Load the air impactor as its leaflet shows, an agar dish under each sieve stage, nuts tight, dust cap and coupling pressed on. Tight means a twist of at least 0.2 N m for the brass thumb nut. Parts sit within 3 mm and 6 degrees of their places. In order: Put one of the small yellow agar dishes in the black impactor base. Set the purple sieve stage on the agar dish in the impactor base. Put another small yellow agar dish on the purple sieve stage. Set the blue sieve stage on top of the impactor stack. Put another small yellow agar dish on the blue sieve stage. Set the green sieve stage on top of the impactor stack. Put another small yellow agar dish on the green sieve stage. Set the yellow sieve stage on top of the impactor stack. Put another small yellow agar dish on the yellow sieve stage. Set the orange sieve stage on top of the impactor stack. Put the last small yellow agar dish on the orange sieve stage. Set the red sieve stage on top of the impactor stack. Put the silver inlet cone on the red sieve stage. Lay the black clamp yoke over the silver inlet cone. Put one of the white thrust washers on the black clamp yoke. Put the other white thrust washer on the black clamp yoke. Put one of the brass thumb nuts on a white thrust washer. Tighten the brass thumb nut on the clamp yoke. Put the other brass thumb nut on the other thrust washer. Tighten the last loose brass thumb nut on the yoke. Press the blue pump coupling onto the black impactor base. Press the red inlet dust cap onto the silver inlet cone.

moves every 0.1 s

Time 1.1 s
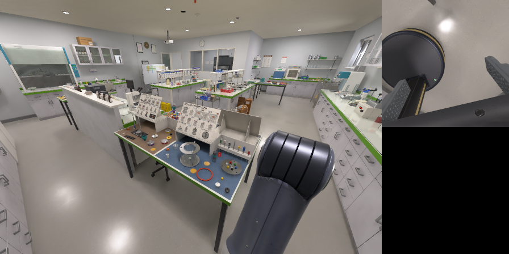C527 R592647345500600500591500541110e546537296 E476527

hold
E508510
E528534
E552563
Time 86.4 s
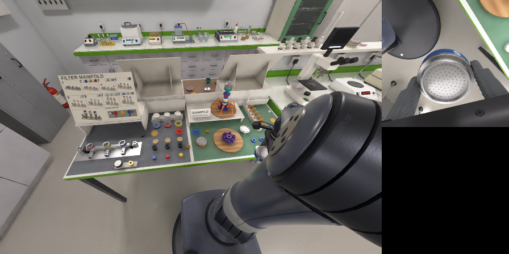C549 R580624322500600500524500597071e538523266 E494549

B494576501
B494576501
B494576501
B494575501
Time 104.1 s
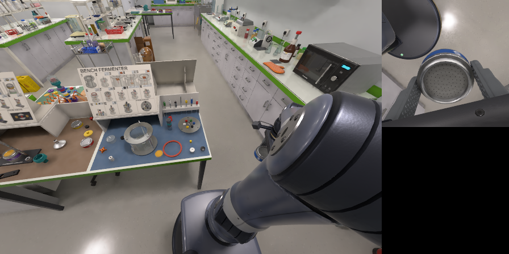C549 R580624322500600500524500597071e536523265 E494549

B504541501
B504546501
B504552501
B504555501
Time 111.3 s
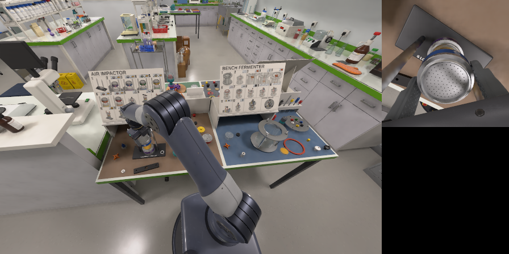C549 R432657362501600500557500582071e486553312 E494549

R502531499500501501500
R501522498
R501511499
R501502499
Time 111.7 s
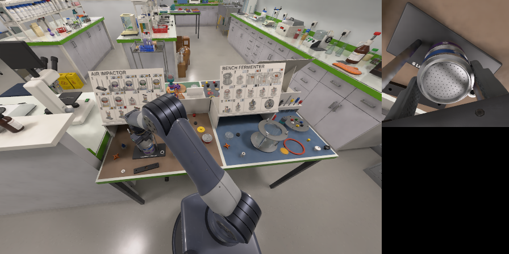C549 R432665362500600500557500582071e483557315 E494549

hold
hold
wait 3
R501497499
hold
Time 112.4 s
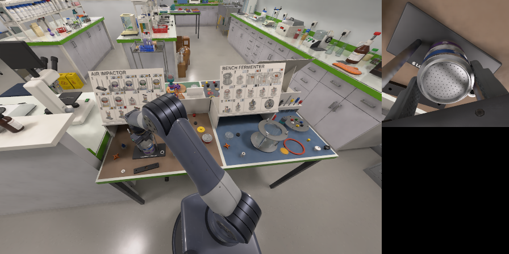C549 R432665361500600500557500582071e483557315 E494549

hold
hold
R500504499
R500509499
R501510500
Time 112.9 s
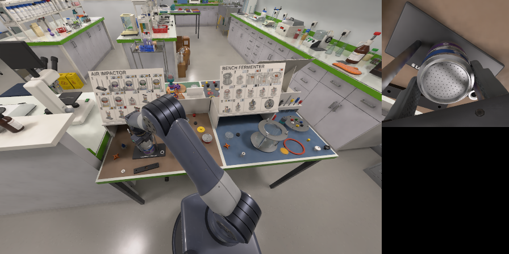C549 R432668361500600500557500582071e482558315 E494549

R502507500
hold
hold
R501500499500500500515
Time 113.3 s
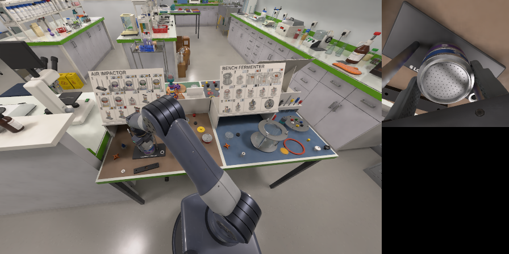C549 R432669362500600500557500582072e482559316 E494549

hold
hold
hold
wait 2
R500485500
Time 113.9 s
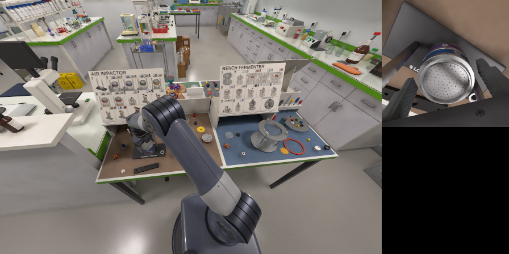C549 R432669361500600500557500582086e482559316 E494549

R500470500
R501457500
R501451499
R503447499
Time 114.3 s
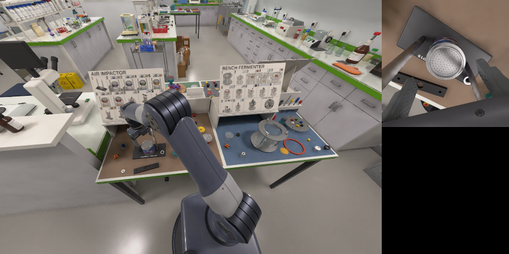C549 R432650362500600500557500582086e486552312 E494549

R507447498
R519453498
R532461497
R544474496
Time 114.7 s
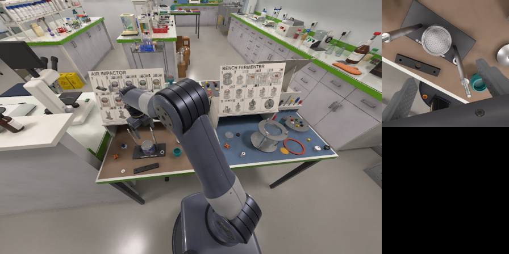C549 R442631361500600500557500582086e496542306 E494549

R551486496
R555494496
R557495496
R556496495
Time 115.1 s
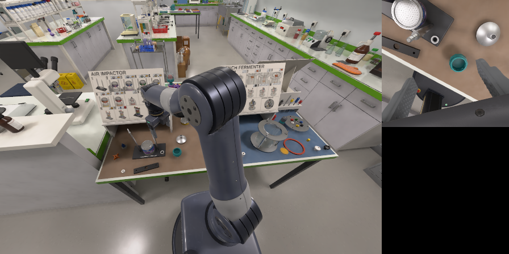C549 R465628359500600500557500582086e510533299 E494549

R556497494
R555497492
R555496490
R554496489
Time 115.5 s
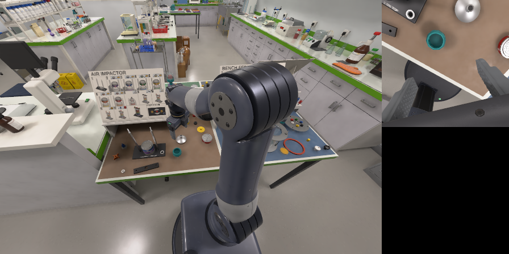C549 R489627355499600500557500582086e522527291 E494549

R552497488
R553497486
R552497485
R552497484
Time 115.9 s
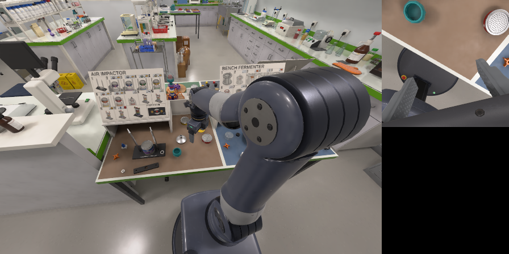C549 R511626349499600500557500582086e531524281 E494549

R552497482
R552498481
R552499481
R552499480
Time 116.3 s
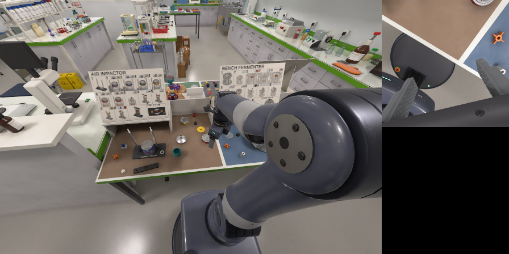C549 R533625341499600500557500582086e535523270 E494549

R551498480
R550497479
R549497480
R549497480
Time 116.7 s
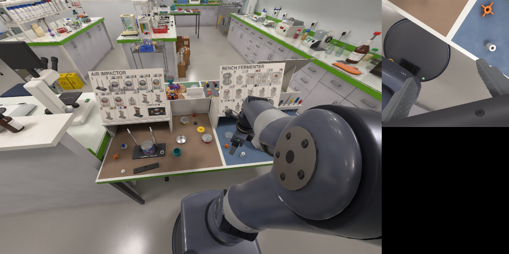C549 R555624332499600500557500582086e534523263 E494549

R550498479
R549498479
R546498480
R536499485
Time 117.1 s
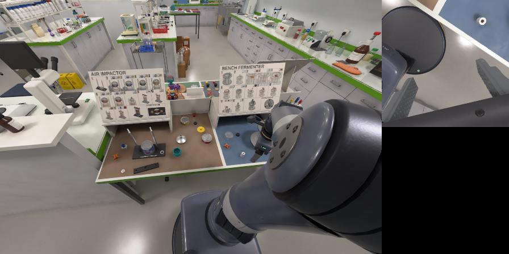C549 R574624323499600500557500582086e532523263 E494549

R524499490
R512499496
hold
R501500500
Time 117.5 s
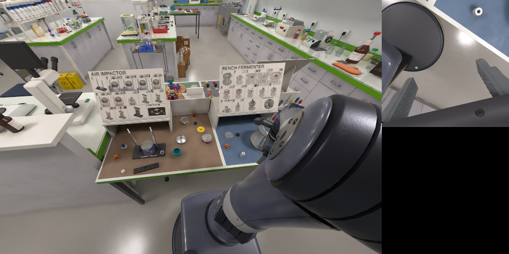C549 R579623321500600500557500582086e533523264 E494549

hold
hold
B500497500
B499493500
B498487500
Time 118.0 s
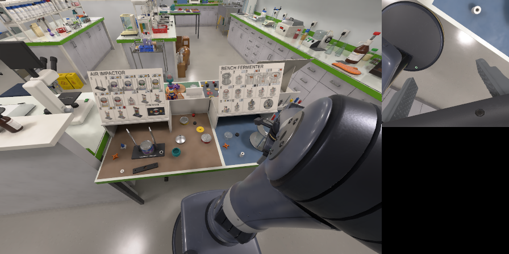C549 R579623321500600500557500582086e532523264 E494549

B497482500
B497476499
B497471499
B496466500
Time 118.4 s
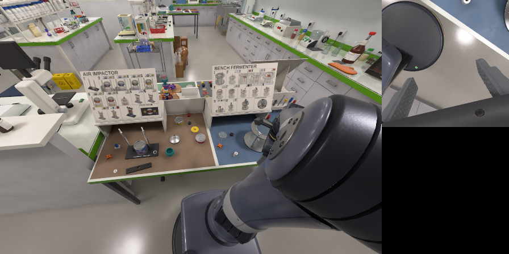C549 R579623321500600500557500582086e531523264 E494549

B495461500
B494456499
B494453499
B493448499
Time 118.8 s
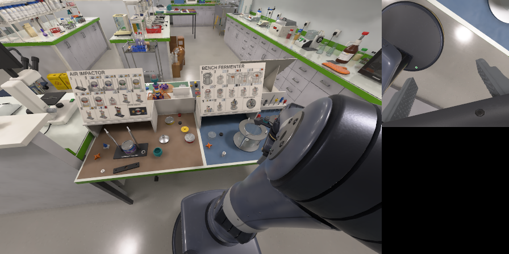C549 R579623321500600500557500582086e530523264 E494549

B493445499
B493442499
B492438499
B491435499
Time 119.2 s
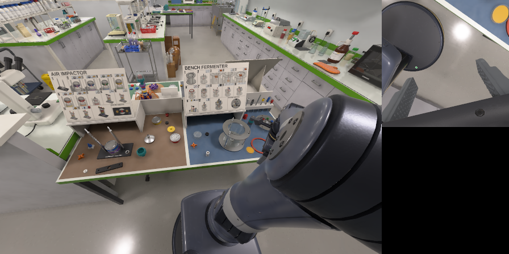C549 R579624321500600500557500582086e529523264 E494549

B491433499
B491431499
B491430499
B491428499
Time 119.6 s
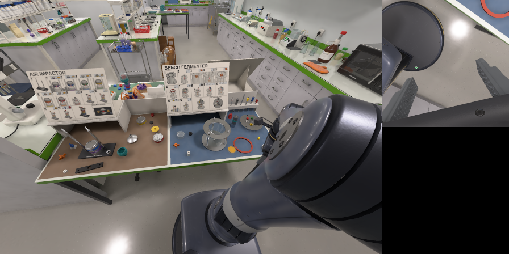C549 R579623321500600500557500582086e529523264 E494549

B491426499
B491426499
B490426499
B490426499
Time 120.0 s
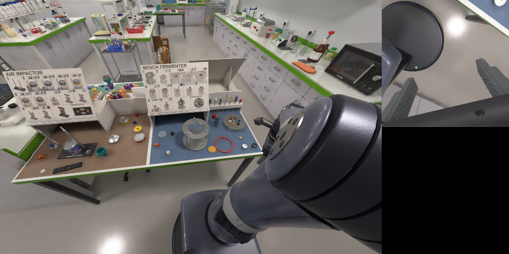C549 R579624321500600500557500582086e529523264 E494549

B491428499
B491429499
B491430499
B491431499
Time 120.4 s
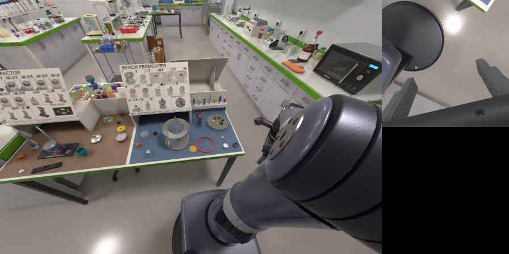C549 R579624321500600500557500582086e529523264 E494549

B491435499
B491436499
B492439499
B493443499
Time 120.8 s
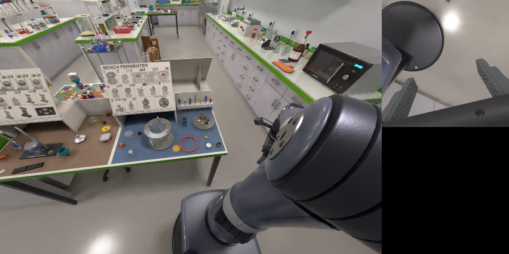C549 R579624321500600500557500582086e529523264 E494549

B493447499
B494451499
B494455499
B495458499
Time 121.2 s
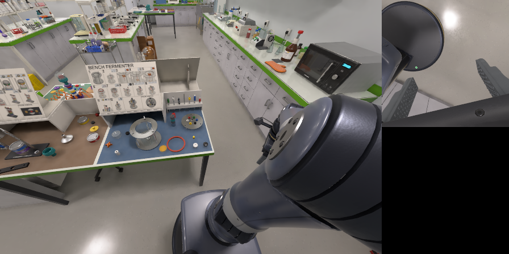C549 R579624321500600500557500582086e533523264 E494549

B495464500
B496469500
B497474500
B497478499
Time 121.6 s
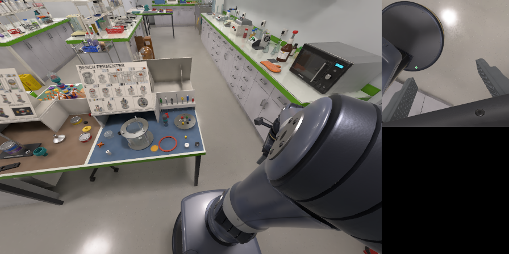C549 R579624321500600500557500582086e531523264 E494549

B498484499
B499489500
hold
B500498502
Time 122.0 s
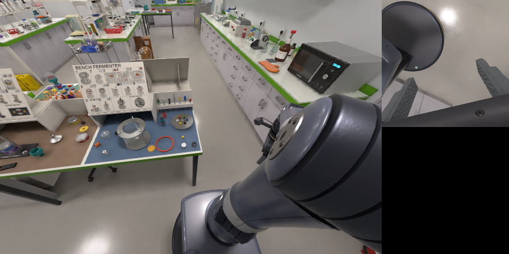C549 R579624321500600500557500582086e533523264 E494549

B500495507
B499490514
B499485521
B500480527
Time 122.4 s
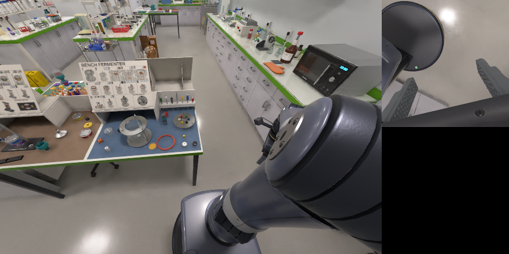C549 R579623321500600500557500582086e532523264 E494549

B501475533
B501470540
B500466546
B500463551
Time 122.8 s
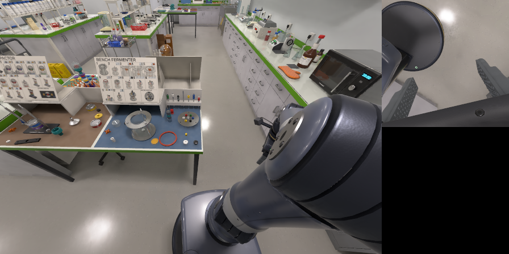C549 R579623321500600500557500582086e531523264 E494549

B501458557
B502455561
B502451567
B502449570
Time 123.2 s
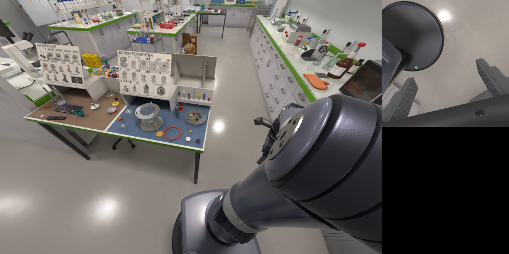C549 R579623321500600500557500582086e531523264 E494549

B502446574
B503444576
B503441580
B503439583
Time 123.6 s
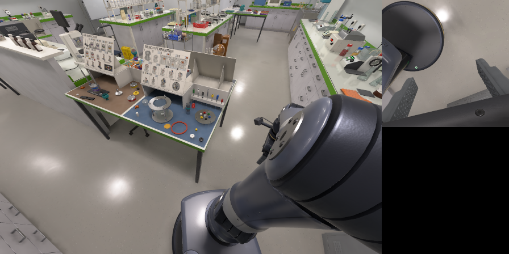C549 R579624321500600500557500582086e530523264 E494549

B503440583
B504438584
B504438584
B503439584
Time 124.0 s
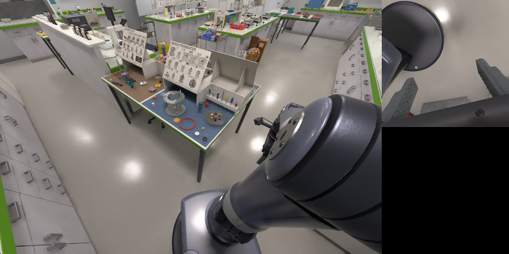C549 R579624321500600500557500582086e530523264 E494549

B503440583
B503439583
B503440581
B503442579
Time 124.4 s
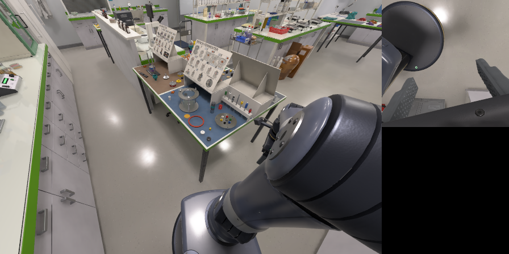C549 R579624321500600500557500582086e530523264 E494549

B503445576
B502447573
B502450568
B502452565
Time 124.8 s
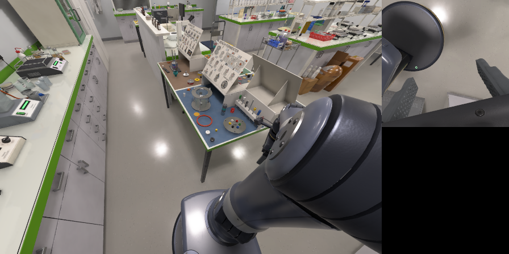C549 R579623321500600500557500582086e530523264 E494549

B502455560
B501460555
B500463551
B500468544
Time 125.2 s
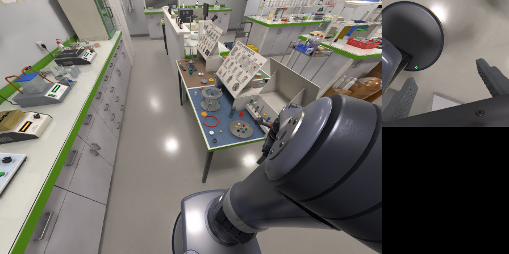C549 R579623321500600500557500582086e531523264 E494549

B501472539
B501477532
B500481526
B499486519
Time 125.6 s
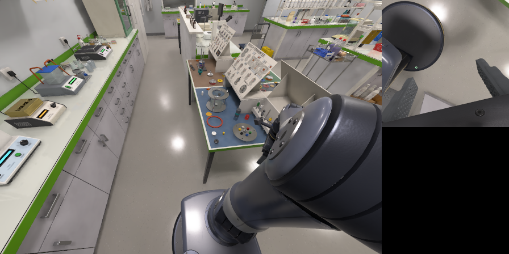C549 R579624321500600500557500582086e532523264 E494549

B500491512
B500496505
B500497501
B500495500
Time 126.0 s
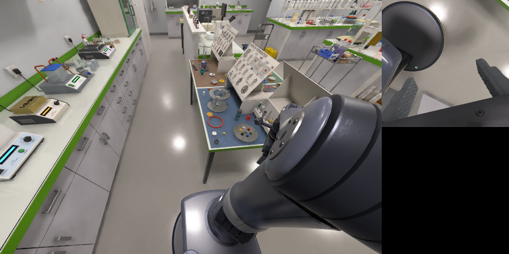C549 R579623321500600500557500582086e533523264 E494549

B500490500
B500485500
B500480500
B500476500
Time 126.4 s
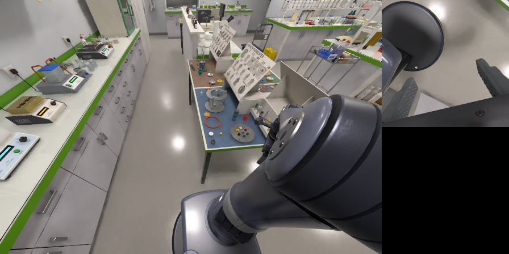C549 R579623321500600500557500582086e533523264 E494549

B500471500
B500466500
B500463499
B500459500
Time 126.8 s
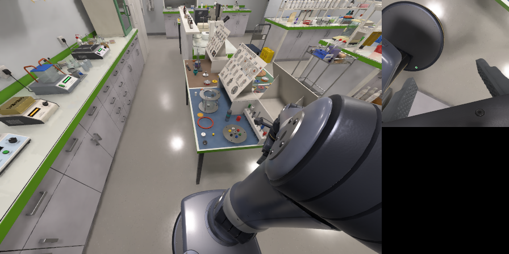C549 R579623321500600500557500582086e531523264 E494549

B500455500
B500451500
B500447500
B500444500
